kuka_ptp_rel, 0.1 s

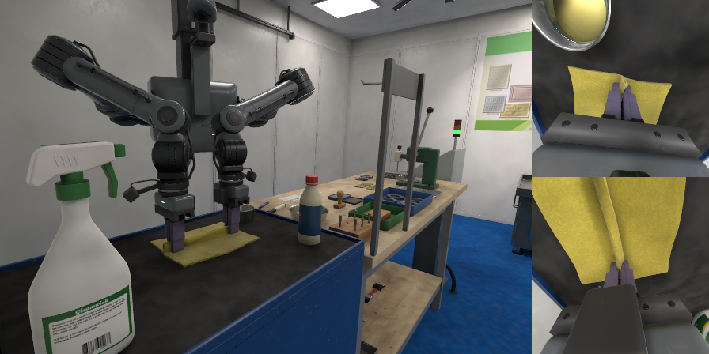R joints 108 27 -125 96 -62 13 49, 516 -176 975, 1 0 -100, 95 31 1, 8. L joints 105 2 -117 90 -63 14 105, 465 -19 976, 1 0 -100, 95 30 1, 7. Torso joints 460. Base. Camera 1165 -278 1254, -87 45 -18, 46 89 2

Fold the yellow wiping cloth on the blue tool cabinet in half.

R: PTP_REL {A1 0.06, A2 0.07, A3 0.03, A4 0.07, A5 0.01, A6 -0.04, A7 -0.02}
R: GRIP(5.0)
L: PTP_REL {A1 0.01, A2 0.03, A3 0.00, A4 0.00, A5 -0.01, A6 -0.05, A7 0.06}
L: GRIP(4.3)
